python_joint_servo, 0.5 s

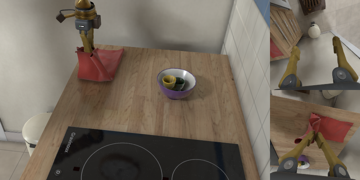R joints 132 -10 -57 104 52 -62 23, 403 -459 129, 2 -1 -100, 100 -9 2, 2. L joints 151 -10 42 78 -14 -73 46, 428 -40 248, 0 0 -100, 0 100 0, 100. Torso joints 399. Camera -428 -702 640, 77 7 -63, 11 -99 3
right.servo_j([2.310, -0.179, -0.996, 1.814, 0.910, -1.085, 0.406])
right.gripper.move(0.002)
left.servo_j([2.628, -0.174, 0.737, 1.367, -0.246, -1.277, 0.797])
left.gripper.move(0.100)
torso.move(0.399)

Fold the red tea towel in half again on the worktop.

right.servo_j([2.107, -0.067, -0.966, 1.342, 0.897, -1.213, 0.677])
right.gripper.move(0.000)
left.servo_j([2.627, -0.174, 0.737, 1.367, -0.246, -1.277, 0.797])
